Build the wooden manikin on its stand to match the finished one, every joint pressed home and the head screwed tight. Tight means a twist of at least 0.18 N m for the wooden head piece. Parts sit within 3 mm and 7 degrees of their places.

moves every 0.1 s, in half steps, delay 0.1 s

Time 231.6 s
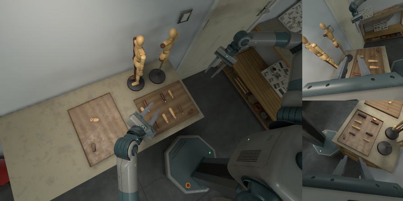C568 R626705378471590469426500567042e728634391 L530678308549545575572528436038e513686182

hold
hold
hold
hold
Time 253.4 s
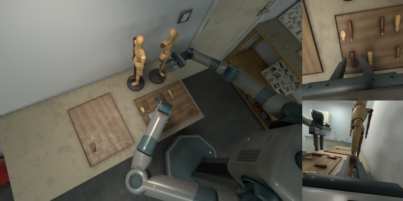C568 R551728400416499446446500584022e669703381 L539743307498600504588500548048e513683225

R502488496
R502488496
R502486496
R502486496
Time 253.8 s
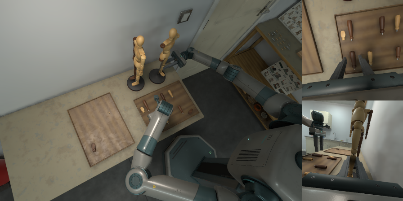C568 R551727400416499446446500584022e670703382 L539743307498600504588500548048e513683225

R501488498
R501488498
R502486496
R502488496
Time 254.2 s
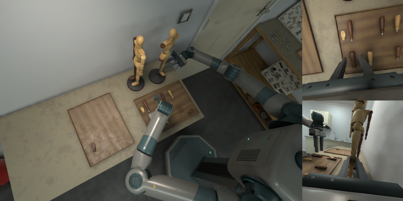C568 R551726400416500446446500584022e670702382 L539743308498600504588500548048e513683225

R502490496
hold
R502492496
hold
hold
R502494496
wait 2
R502494496499500502509
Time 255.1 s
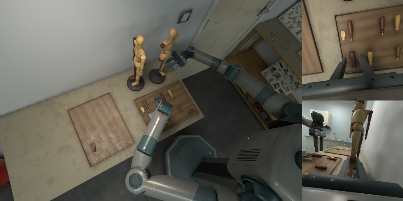C568 R551726400416500446446500584022e671702383 L539743308498600504588500548048e512683225

hold
R502496496499500502509
hold
R502498496500500500509
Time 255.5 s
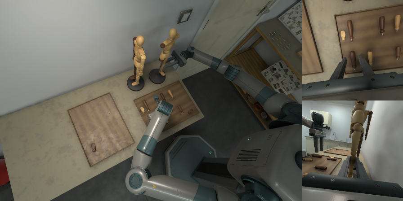C568 R551725400416499446446500584023e671702383 L539743307498600504588500548048e513683225

R502500496
R502502496
hold
hold
R503502497500500500514 L501508498
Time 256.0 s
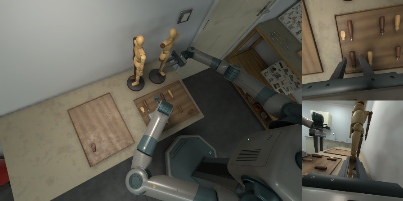C568 R551725400416499446446500584023e670702382 L539742307498600504588500548048e513683225

R509502499 L501518498
R522498509 L501534498
R542496520 L498546499
R566494524499500502500 L500550500
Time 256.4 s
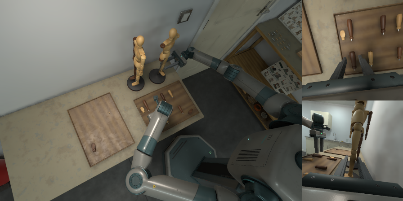C568 R552726401416499446446500584037e671703382 L539745308498600504588500548048e513684225

R587492520497502503500 L501546498e506518496
R595484492494502504500 L501532498
R592478459492502503500 L501520498502500501500
R576472419
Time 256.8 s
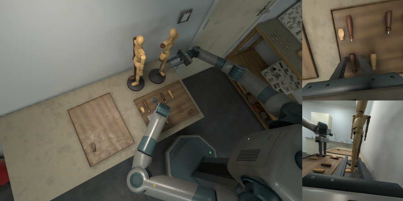C568 R564725404415497447447500585037e682703384 L538753308498600504588500548048e514687224

R561472391
R544474371502498501500e610500486
R532480364e591496486
R520488365505496498500e566498487
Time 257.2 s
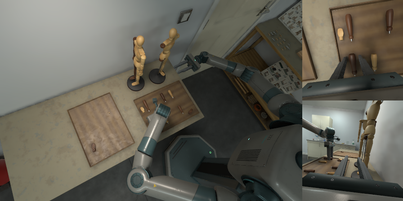C568 R576721389415496448448502585037e706705382 L539755308497600504588500548048e514688224

R512496370505496498500e547502487
R503500395
R501504422503498499500
R500502454
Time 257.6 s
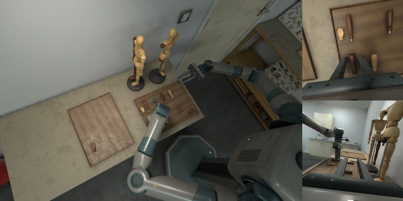C568 R579720368415498447447500585037e716705381 L539755308497600505588500548048e514688224

hold
hold
hold
hold
